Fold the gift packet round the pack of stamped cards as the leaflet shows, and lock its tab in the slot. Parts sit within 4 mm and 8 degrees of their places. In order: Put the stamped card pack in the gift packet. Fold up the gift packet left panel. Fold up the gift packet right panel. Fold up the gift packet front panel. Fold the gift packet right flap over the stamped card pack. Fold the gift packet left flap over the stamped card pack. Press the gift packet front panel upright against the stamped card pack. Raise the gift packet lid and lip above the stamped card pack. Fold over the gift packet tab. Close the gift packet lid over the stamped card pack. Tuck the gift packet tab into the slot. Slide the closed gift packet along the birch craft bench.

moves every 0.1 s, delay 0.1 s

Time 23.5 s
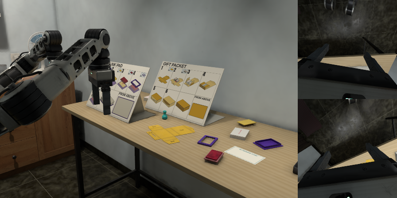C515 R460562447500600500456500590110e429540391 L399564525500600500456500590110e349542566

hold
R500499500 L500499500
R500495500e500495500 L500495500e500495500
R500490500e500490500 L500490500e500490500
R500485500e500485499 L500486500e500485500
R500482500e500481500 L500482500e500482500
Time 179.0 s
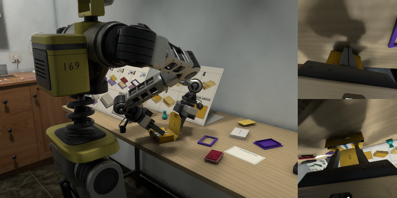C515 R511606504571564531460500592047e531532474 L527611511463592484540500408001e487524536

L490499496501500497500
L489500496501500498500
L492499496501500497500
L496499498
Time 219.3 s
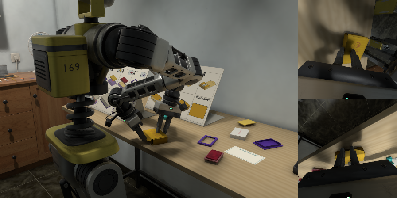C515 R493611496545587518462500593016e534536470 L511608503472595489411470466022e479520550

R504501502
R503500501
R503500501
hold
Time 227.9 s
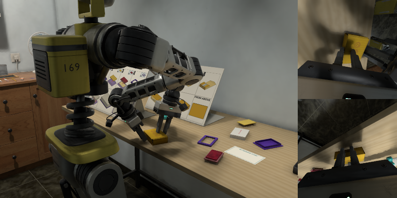C515 R493611496546587518463500593016e533536471 L511608503472595489411470466022e479520550

R496499498
R496499499
R497500499
hold
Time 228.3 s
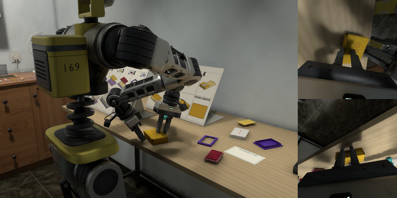C515 R491611495546587518462500593016e532537471 L511608503472595489411470466022e479520550

hold
hold
L499500500
L500497500
L501490501
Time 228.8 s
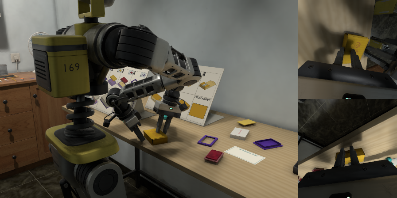C515 R491611495546587518463500593016e532537471 L511607503472595489411470466021e478520550

L502484502500500500538
L501479504500501499500
L499477506500503499500
L499476508500506498500
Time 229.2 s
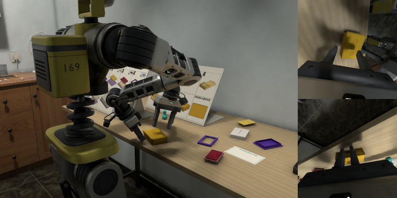C515 R491611495546587518463500593016e532537471 L511601504473596490410471467059e478516551

L498476510499509497500
L496475513499512497500
L495475514499512497500
L495474514500512496500
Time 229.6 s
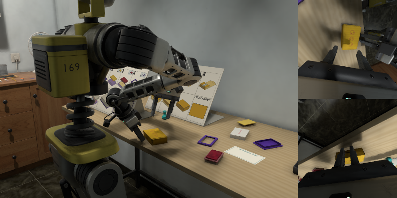C515 R491611495546587518463500593016e532537471 L510589509476597492405475482059e472508557

L495474515500513496500
L494474516500514496500
L493474517499513497540
L491476519499513496540
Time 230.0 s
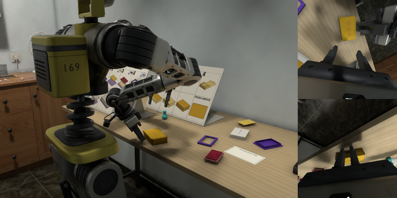C515 R491611495546587518463500593016e532537471 L507577516481598496402481501068e465501562

L489477520500513496540e476484512
L487479521500514496512
L486479521500514496500
L486480521499513496500
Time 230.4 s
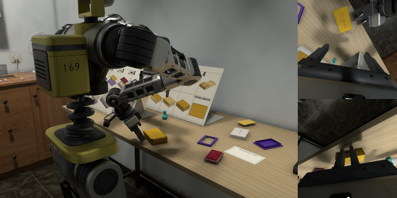C515 R491611495546587518463500593016e532537471 L502568525487599499403488521110e453495567

L486480521499512497500
L486481520500512497500
L486482520500512497500
L487483519500512497500
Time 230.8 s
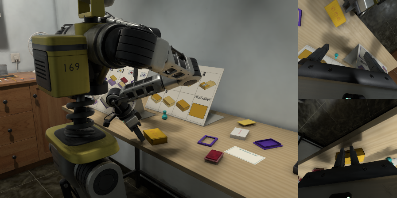C515 R491611495546587518463500593016e532537471 L496560533492600500408493539110e440493572

L488483518500511497500
L489484516500510497500
L489486515500510497500e474497502
L490487514499509497500
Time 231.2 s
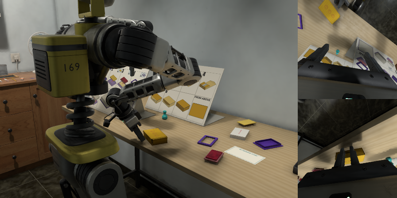C515 R491611495546587518463500593016e532537471 L491553540498600501415498553110e428492573

L491488512499507498500
L495492508500504499500
hold
hold
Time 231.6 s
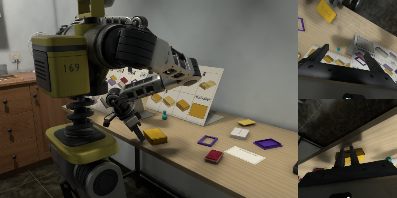C515 R491611495546587518463500593016e532537471 L489550544500600500419500559110e423492573

hold
R499500501499501501534
R499500501499502502540
R501501501499501502540
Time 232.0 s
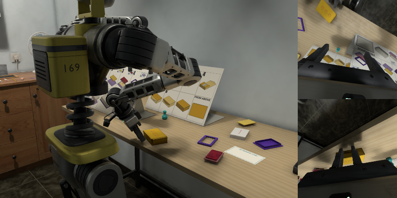C515 R491611495545588517463500593040e532537471 L489550544500600500419500559110e423492573

R502502501500500501540
R502501501500500500540
R501501500500500500516
R501501500
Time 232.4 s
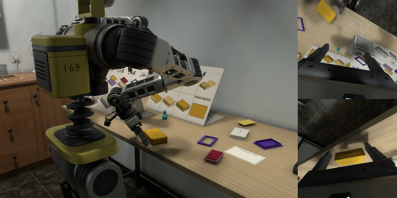C515 R492612496544588517464500593110e533537471 L489550544500600500419500559110e423492573

R502501500
R502501501
R502500501
R502500501
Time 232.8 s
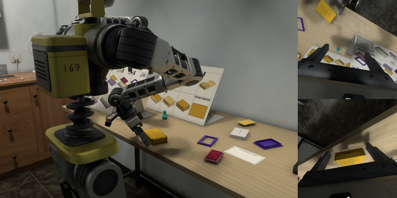C515 R493612496544588517464500593110e534537470 L489550544500600500419500559110e423492573

R502500501
hold
hold
hold
R503500501
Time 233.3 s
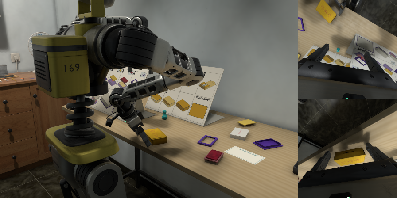C515 R493612496544588517464500593110e534537470 L489550544500600500419500559110e423492573

R506500502
R508501503
R509501504
R510500504
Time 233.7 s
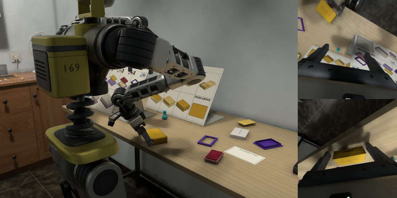C515 R496612497544588517464500593110e536536469 L489550544500600500419500559110e423492573

R510500504
R511500504
R511500504
R511500505
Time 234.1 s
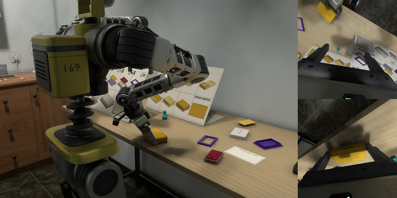C515 R500612499544588517464500593110e538534468 L489550544500600500419500559110e423492573

R511501504
R510501504
R509501504
R508500503
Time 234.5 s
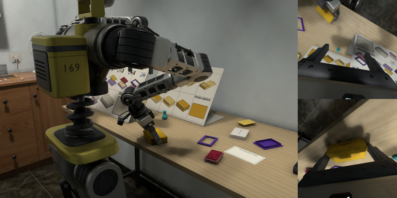C515 R504613501544588517464500593110e540533466 L489550544500600500419500559110e423492573

R507500502
R504500502
hold
hold
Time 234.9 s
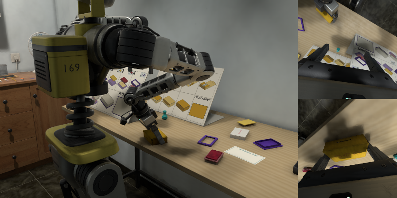C515 R507613502544588517464500593110e541532466 L489550544500600500419500559110e423492573

R500500500
R500500500500500500497
R500500500500500500508
R500499500500500500497
hold
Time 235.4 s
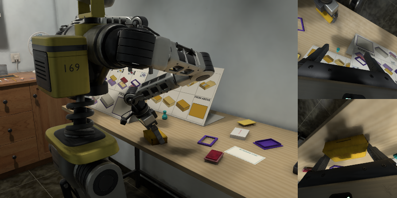C515 R507612502544588517464500593104e541532466 L489550544500600500419500559110e423492573

hold
hold
R500500499500500500497
R500500499500500500496
R500500500500500500497
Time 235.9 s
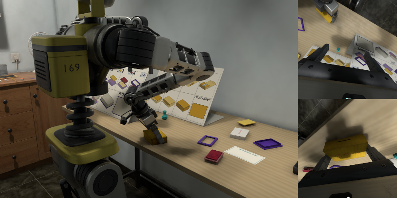C515 R507612501544588517464500593100e542531465 L489550544500600500419500559110e423492573

hold
R500500500500500500497
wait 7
R501497501
R501495502
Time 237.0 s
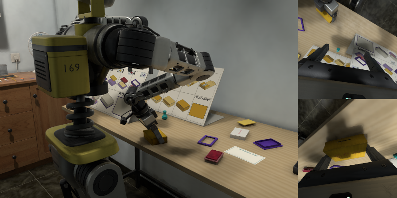C515 R507612501544588517464500593099e542531465 L489550544500600500419500559110e423492573

R502494504
R503496505
R504497507
R505498509500499500500
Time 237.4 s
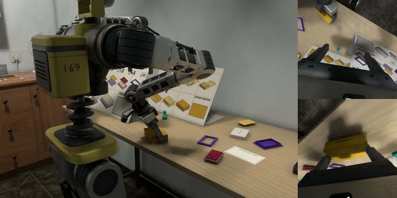C515 R508610503544588517464500593099e542530466 L489550544500600500419500559110e423492573

R506499510
R506499511500499500500
R506499511
R506499511501499500500
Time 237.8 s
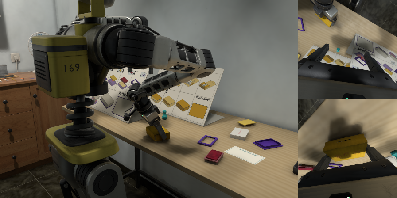C515 R510610508543588517462500593099e542528466 L489550544500600500419500559110e423492573

R506500511
R506500511500499500500
R506499511
R506499510500499500500
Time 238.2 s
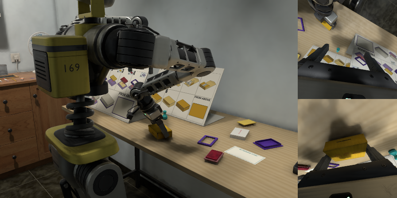C515 R513610512543588518461500592099e542528466 L489550544500600500419500559110e423492573

R505500509
R504501508500499500500
R503503506
R503504504
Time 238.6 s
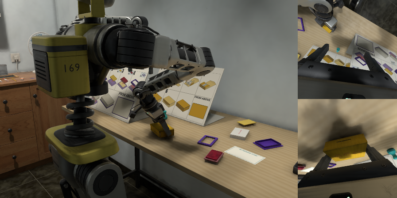C515 R515610516543588518460500592099e542527467 L489550544500600500419500559110e423492573

hold
hold
hold
hold
R500501500
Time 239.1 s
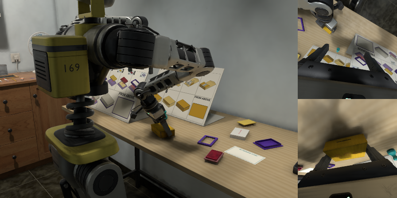C515 R516611517543588519460500592099e542528467 L489550544500600500419500559110e423492573

hold
R500502500
hold
R500501500
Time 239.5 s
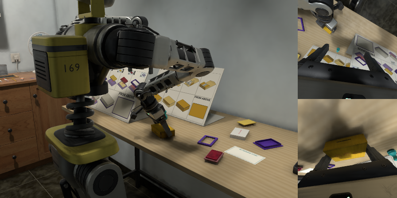C515 R516612517543588519460500592099e541528467 L489550544500600500419500559110e423492573

R500501500
R500502500
hold
R500501500
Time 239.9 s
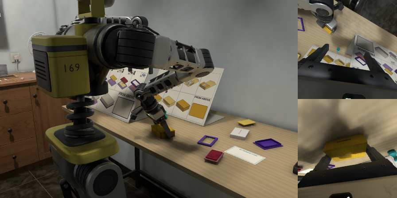C515 R516612517543588519460500592099e541529467 L489550544500600500419500559110e423492573

R500501500
R500500500
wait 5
R500500500500500500503
hold
R500500500500500500505
hold
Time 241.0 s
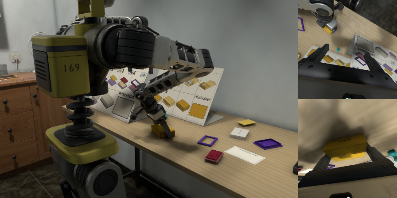C515 R516612517543588519460500592107e541529467 L489550544500600500419500559110e423492573

R500500500500500500504
hold
R499499499
R499498499
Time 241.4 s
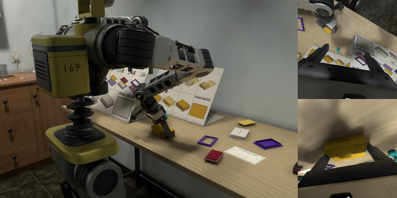C515 R516612517543588518460500592110e541529467 L489550544500600500419500559110e423492573

R499496499
R497491499
R495483498
R495477497
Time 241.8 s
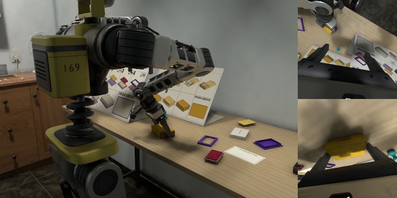C515 R515609516543588518460500592110e542526467 L489550544500600500419500559110e423492573

R496474496
R496473493499499502500
R498472490498499504500
R502472487496498507500
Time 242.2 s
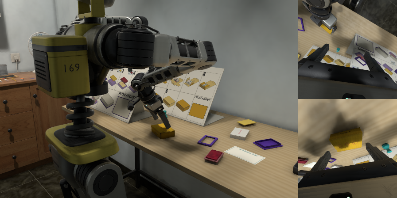C515 R513598514541589518459500591110e545519465 L489550544500600500419500559110e423492573

R505472484495497509500
R507471481495497510500
R508471479494497510500
R510472478494498510500
